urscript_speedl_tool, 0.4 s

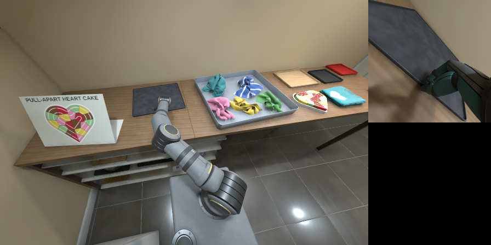R -143 664 636, -1 100 3, -17 -3 98, 0, tips 13 33 104, 18 43 105, 4 45 105. Base. Head -10 52. Camera 679, 0 79 62, 100 0 0

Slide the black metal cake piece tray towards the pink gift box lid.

speedl(in_tool([0.022, 0.011, -0.001, 0.00, 0.00, 0.00]), a=5)
rq_move(255)
set_thumb([0.000, 0.000, 0.000])
set_index([0.000, 0.000, 0.000])
set_middle([0.000, 0.000, 0.000])
set_base([0.000, 0.000, 0.000])
set_head([0.00, 0.00])
